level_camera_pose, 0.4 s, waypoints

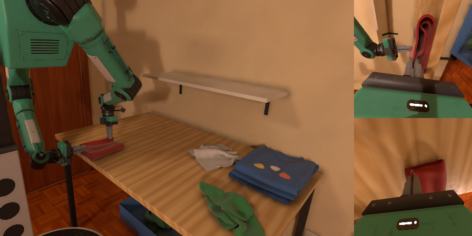R -359 538 1239, 7 99 -15, 74 -15 -66, 4. L -457 548 1102, 67 4 74, -9 100 2, 5. Base. Camera 584, 1 32 95, 100 -4 0
R410634560507599485574485434004 L386637526567504574491600502005 B500500500

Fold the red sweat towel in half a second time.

R409636561507599485574485434002 L385639526567504574497600497002
